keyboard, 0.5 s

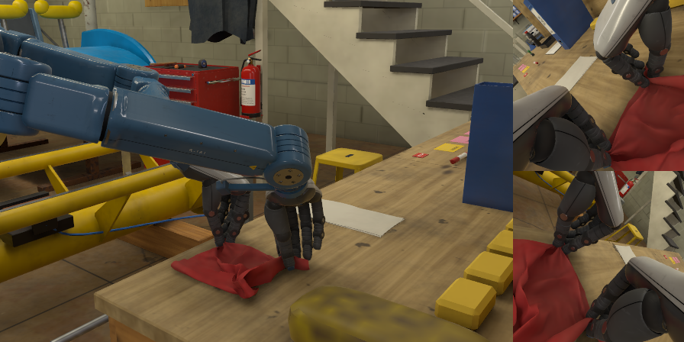R 60 461 979, 13 99 3, 2 -4 100, 0, tips 20 54 178, 30 72 179, 6 71 179, -18 71 173, -39 73 155. L -68 462 1085, 0 100 0, -92 0 -40, 0, tips 19 -52 179, 30 -71 178, 5 -71 179, -18 -70 173, -39 -73 155. Camera 1345, 0 28 96, 100 1 0

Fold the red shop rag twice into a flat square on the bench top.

R> a1 r27 s1 thumb 1 9 -4 index -1 -6 -2 middle 1 -4 -2 L> r27 s1 thumb 1 -23 -9 index -2 11 -4 middle 1 6 -3
